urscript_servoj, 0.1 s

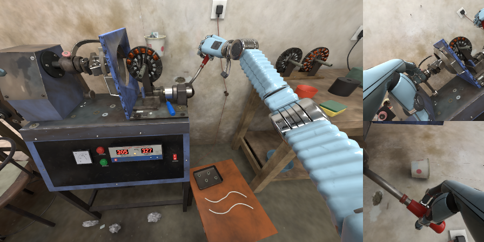R joints 80 40 -21 55 56 -36 -55, 881 -195 1054, 71 -37 -59, 61 74 28, 11, tips 16 73 128, 25 99 128, 6 101 128, -11 107 122, -29 107 106. L joints 19 66 64 131 81 -98 19, 418 376 1113, 34 -3 -94, -94 8 -34, 108, tips 16 -23 126, 25 -155 127, 6 -155 127, -11 -156 122, -28 -156 103. Torso joints 263. Camera 179 -5 1227, 76 -6 -65, -7 -100 0
servoj([1.3959, 0.7068, -0.3728, 0.9631, 0.9728, -0.6355, -0.9516]) # right
rq_move(230) # right
set_thumb([0.016, 0.073, 0.128]) # right
set_index([0.025, 0.099, 0.128]) # right
set_middle([0.006, 0.101, 0.128]) # right
set_ring([-0.011, 0.107, 0.122]) # right
set_little([-0.029, 0.107, 0.106]) # right
servoj([0.3310, 1.1534, 1.1206, 2.2915, 1.4209, -1.7080, 0.3390]) # left
rq_move(0) # left
set_thumb([0.016, -0.023, 0.126]) # left
set_index([0.025, -0.155, 0.127]) # left
set_middle([0.006, -0.155, 0.127]) # left
set_ring([-0.011, -0.156, 0.122]) # left
set_little([-0.028, -0.156, 0.103]) # left
set_torso([0.263])

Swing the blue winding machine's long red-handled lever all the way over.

servoj([1.3206, 0.7160, -0.3003, 0.9545, 1.0949, -0.5704, -0.9794]) # right
rq_move(255) # right
set_thumb([0.017, 0.089, 0.123]) # right
set_index([0.023, 0.086, 0.123]) # right
set_middle([0.006, 0.091, 0.124]) # right
set_ring([-0.011, 0.104, 0.122]) # right
set_little([-0.027, 0.103, 0.106]) # right
servoj([0.3306, 1.1538, 1.1238, 2.2941, 1.4222, -1.7102, 0.3405]) # left
